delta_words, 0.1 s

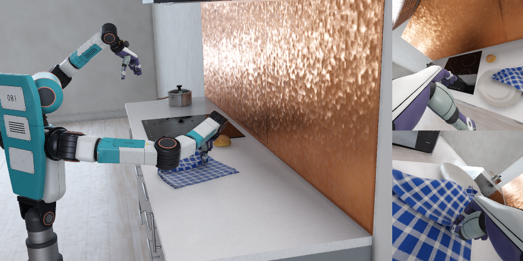R 1 670 2014, -1 100 2, -44 -2 90, 0, tips 16 41 124, 17 55 121, 6 37 85, -8 30 72, -16 30 62. L -311 301 2176, 0 100 0, -56 0 -83, 93, tips 15 10 122, 21 -103 119, 4 -105 123, -13 -106 119, -28 -102 98. Camera 1615, -1 26 97, 100 5 0

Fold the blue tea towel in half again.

R left 7 up 21 cw 1t500517493i502489496m500498496r500499496l500500498 L right 0 tipaway 0
